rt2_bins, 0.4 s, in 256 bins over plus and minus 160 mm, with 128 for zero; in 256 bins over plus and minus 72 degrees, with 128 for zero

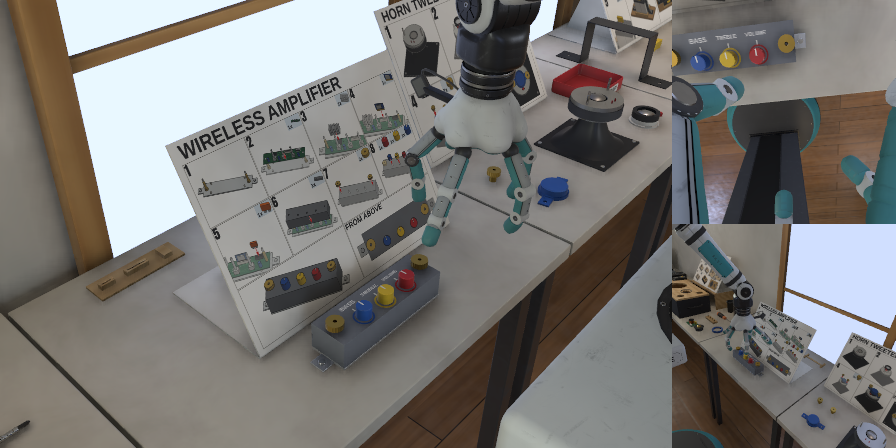R 405 -118 1004, 0 0 -100, -87 -49 0, 110, tips 0 -63 146, 113 -37 129, 37 51 147, -37 51 146, -113 -37 129. Base. Camera 14 549 1505, 55 -60 -58, -73 -68 0

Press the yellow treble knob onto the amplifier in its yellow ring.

1 128 128 128 128 128 128 76 128 128 128 128 128 128 128 128 128 128 128 128 128 128 128 128 128 128
